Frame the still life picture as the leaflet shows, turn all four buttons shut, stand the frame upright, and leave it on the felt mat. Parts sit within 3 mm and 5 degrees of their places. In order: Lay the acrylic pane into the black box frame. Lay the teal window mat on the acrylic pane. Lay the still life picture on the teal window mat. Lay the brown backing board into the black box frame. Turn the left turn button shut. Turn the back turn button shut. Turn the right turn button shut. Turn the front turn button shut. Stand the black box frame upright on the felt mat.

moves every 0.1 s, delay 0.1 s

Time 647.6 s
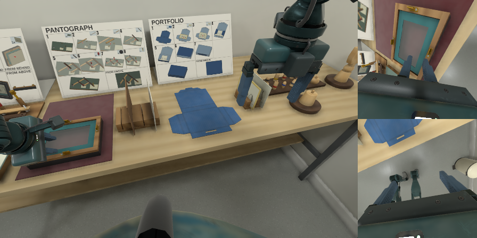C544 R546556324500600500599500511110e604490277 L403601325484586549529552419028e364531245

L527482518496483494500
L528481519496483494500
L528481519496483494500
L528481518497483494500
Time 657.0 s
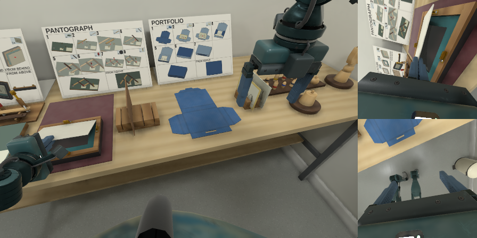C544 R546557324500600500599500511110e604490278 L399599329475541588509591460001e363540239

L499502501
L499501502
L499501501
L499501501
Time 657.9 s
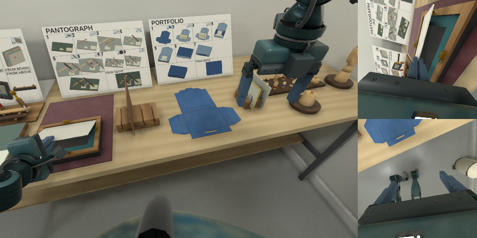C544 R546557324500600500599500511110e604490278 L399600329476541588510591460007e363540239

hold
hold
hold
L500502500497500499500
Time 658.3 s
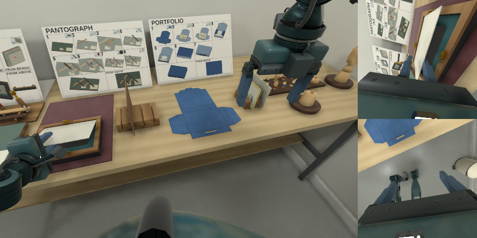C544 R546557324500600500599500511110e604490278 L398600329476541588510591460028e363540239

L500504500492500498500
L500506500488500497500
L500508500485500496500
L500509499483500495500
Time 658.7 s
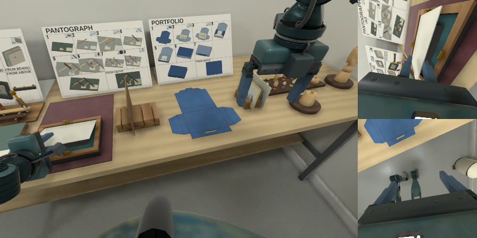C544 R546557324500600500599500511110e604490278 L398602329477550583512586451028e363539238

L501508499483500495500
L501507498485500496500
L502506496487500496500
L502503494489500497500
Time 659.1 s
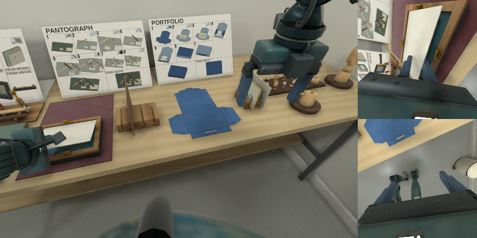C544 R546557324500600500599500511110e604490278 L399605329481570569518572432028e363537240

L502500492490500498500
L502496490491500498500
L503492488491500497500
L502492491493500498500
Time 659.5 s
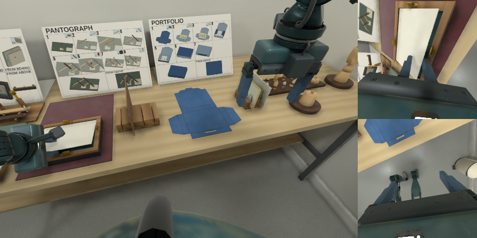C544 R546557324500600500599500511110e604490278 L400605325484580557520560422028e363535240

L501496496
hold
hold
L505497504499495498500
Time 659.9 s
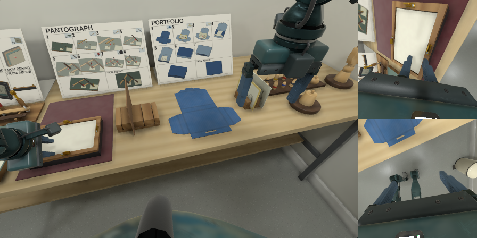C544 R546557324500600500599500511110e604490278 L400603323485584552521554419028e363534239

L511494509498490496500e505492523
L515491514497486495500e508490532
L517490516496484494500e511489536
L520490516496483494500
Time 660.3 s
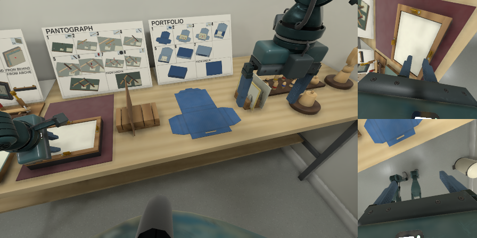C544 R546557324500600500599500511110e604490278 L404601327483586548534551421028e365532247

L520489517496483494500
L520489517496482493500
L520489517497482493500
L520489516497483494500
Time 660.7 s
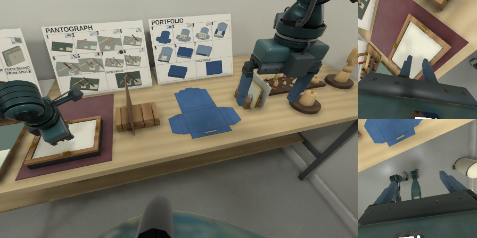C544 R546557324500600500599500511110e604490278 L412596334480590538558542430028e371528263

L520489516496483494500
L520489517496483494500
L520489517496483494500
L520489516496483493500e521494523
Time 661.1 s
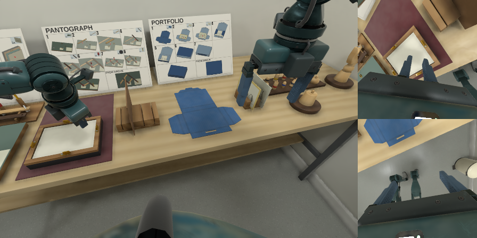C544 R546557324500600500599500511110e604490278 L421591341479594528577533446028e379526275

L521489516497483493500e521494521
L520489516497483494500e522495520
L521490516496483494500e523496519
L521489516496482493500
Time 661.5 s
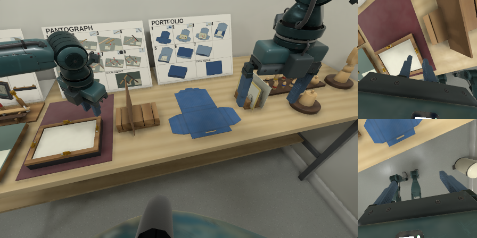C544 R546557324500600500599500511110e604490278 L429587348482597518591523466028e389524284

L521489516497483493500
L522489516497483494500
L522490516496483494500
L521490516496483493500
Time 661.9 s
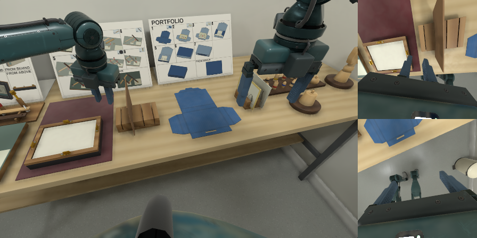C544 R546557324500600500599500511110e604490278 L438582355488599508599513491028e399523292

L521490516497483494500
L520491515497484494500
L517495513497486495500
L511501509498490497500
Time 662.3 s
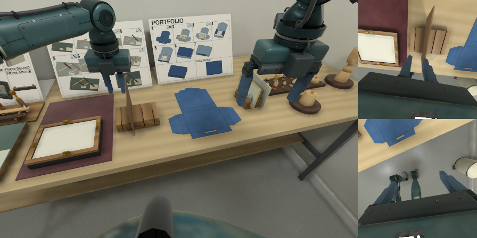C544 R546557324500600500599500511110e604490278 L447578362495600501599504515028e410523298

L507505505500495498500
L503504503500498499500
hold
L500500500
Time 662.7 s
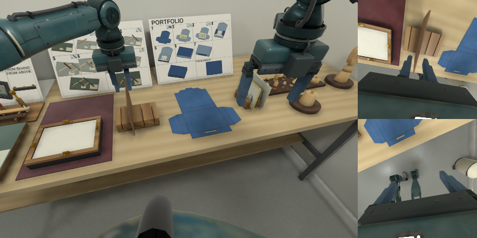C544 R546557324500600500599500511110e604490278 L451579365499600499597501525028e415525300

hold
hold
hold
L501509500
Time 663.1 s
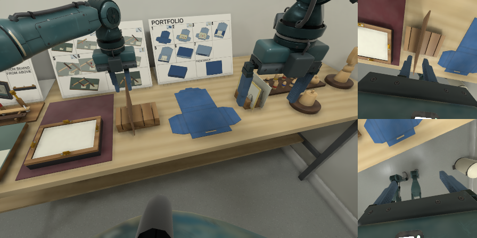C544 R546557324500600500599500511110e604490278 L451579365499600499597502525028e415525300

L501517501
L500521501
L500519500e499506500
L500512499
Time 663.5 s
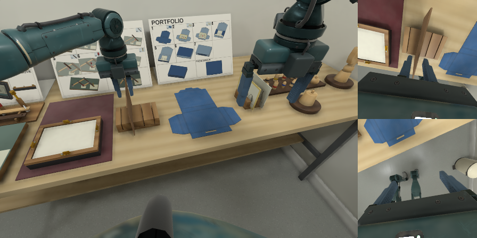C544 R546557324500600500599500511110e604490277 L451586365499600499597502525028e415528300

L500504500
hold
L500500500500500500472
hold
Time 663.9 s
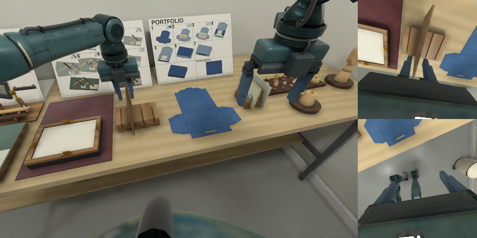C544 R546557324500600500599500511110e604490277 L451587365499600499597502525027e415528300

hold
hold
hold
hold
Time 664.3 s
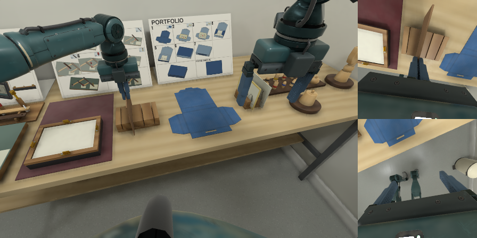C544 R546557324500600500599500511110e604490277 L451587365499600499597501525002e415528300

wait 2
L500492500
L499482500
L498475498501501501500
L495473496501503503500
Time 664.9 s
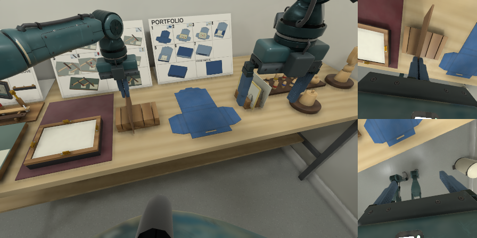C544 R546557324500600500599500511110e604490277 L451584365499600499597501525002e415527300

L489479493502507506500
L485487491504511508500
L482495488506512510500
L480497487506513511500e478487487
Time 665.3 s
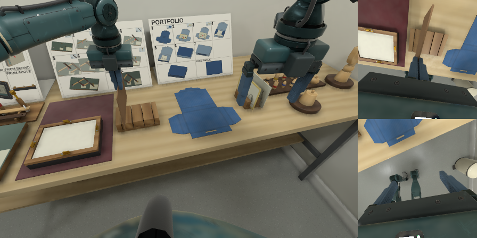C544 R546557324500600500599500511110e604490277 L447575362492600503598508516002e411521298

L479499487506514511500
L480499487506514511500
L481500487505514511500
L480499487506514512500
